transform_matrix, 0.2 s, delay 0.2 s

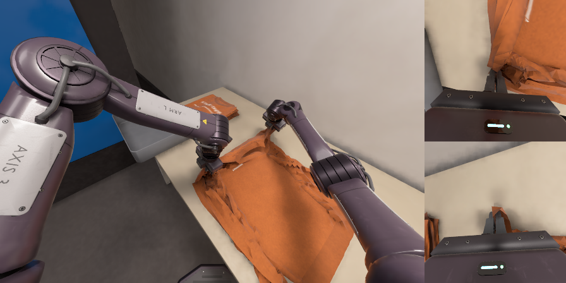R 777 -341 67, 47 -27 -84, -77 -60 -24, 3. L 504 15 73, 23 12 -97, -78 -57 -26, 3. Base. Head 0 45. Camera 125 -13 604, 71 1 -70, 0 -100 -1
right matrix: 0.441 -0.765 0.469 0.777 -0.755 -0.599 -0.267 -0.341 0.485 -0.236 -0.842 0.067; gripper: 0.003
left matrix: 0.582 -0.780 0.230 0.504 -0.812 -0.570 0.122 0.015 0.036 -0.258 -0.965 0.073; gripper: 0.003
base: 0.000 0.000 0.000
head: -0.001 0.785

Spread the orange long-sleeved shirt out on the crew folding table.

right matrix: 0.437 -0.765 0.473 0.778 -0.757 -0.597 -0.267 -0.342 0.486 -0.241 -0.840 0.066; gripper: 0.004
left matrix: 0.583 -0.780 0.228 0.503 -0.812 -0.571 0.125 0.015 0.033 -0.258 -0.966 0.069; gripper: 0.001
